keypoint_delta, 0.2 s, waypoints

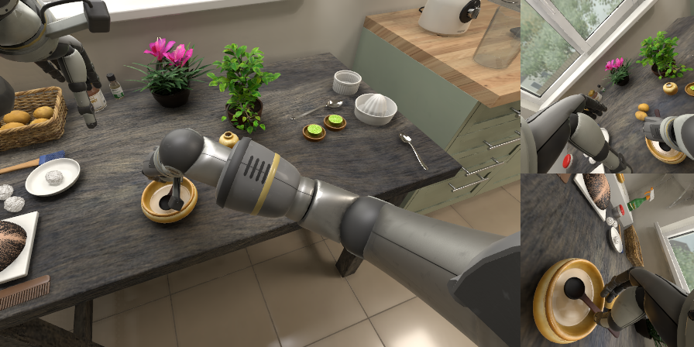R -198 465 393, 10 91 41, -97 0 25, 23, tips 12 22 105, 20 57 106, 5 57 105, -9 34 55, -18 33 50. L -239 224 334, 0 100 0, 35 0 -94, 81, tips 13 10 103, 18 -89 104, 3 -89 105, -11 -90 102, -24 -88 86. Camera 530, 0 75 66, 100 0 0

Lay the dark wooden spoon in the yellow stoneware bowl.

R506472498507501498493501501t500496500i500504500m500505500r500500500l500500500 L500500500
